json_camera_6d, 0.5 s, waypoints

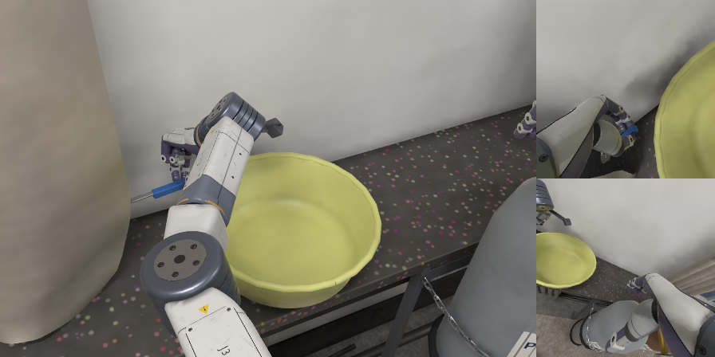R 364 -26 763, -6 72 69, -13 -69 71, 96, tips 15 -12 123, 21 106 124, 4 106 125, -13 107 122, -28 104 102. L -157 0 1074, -33 79 52, 52 61 -60, 9, tips 15 -33 124, 24 -57 125, 7 -58 125, -10 -43 56, -22 -42 51. Base. Camera 919, 6 -72 -69
{"right": {"position": [0.364, -0.026, 0.763], "rotation": [-0.989, 0.049, -0.136, -0.132, -0.691, 0.711], "gripper": 0.096, "thumb": [0.015, -0.012, 0.123], "index": [0.021, 0.106, 0.124], "middle": [0.004, 0.106, 0.125], "ring": [-0.013, 0.107, 0.122], "little": [-0.028, 0.104, 0.102]}, "left": {"position": [-0.157, 0.000, 1.074], "rotation": [0.789, -0.069, 0.611, 0.516, 0.614, -0.597], "gripper": 0.009, "thumb": [0.015, -0.033, 0.124], "index": [0.024, -0.057, 0.125], "middle": [0.007, -0.058, 0.125], "ring": [-0.010, -0.043, 0.056], "little": [-0.022, -0.042, 0.051]}, "base": [0.000, 0.000, 0.000]}

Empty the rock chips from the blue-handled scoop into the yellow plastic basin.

{"right": {"position": [0.365, -0.026, 0.763], "rotation": [-0.989, 0.049, -0.137, -0.132, -0.691, 0.711], "gripper": 0.096, "thumb": [0.015, -0.012, 0.123], "index": [0.021, 0.106, 0.124], "middle": [0.004, 0.106, 0.125], "ring": [-0.013, 0.107, 0.122], "little": [-0.028, 0.104, 0.102]}, "left": {"position": [-0.059, -0.032, 1.071], "rotation": [0.801, -0.050, 0.597, 0.493, 0.622, -0.609], "gripper": 0.000, "thumb": [0.017, -0.045, 0.120], "index": [0.023, -0.050, 0.123], "middle": [0.006, -0.052, 0.123], "ring": [-0.011, -0.043, 0.056], "little": [-0.022, -0.042, 0.051]}, "base": [0.000, 0.000, 0.000]}
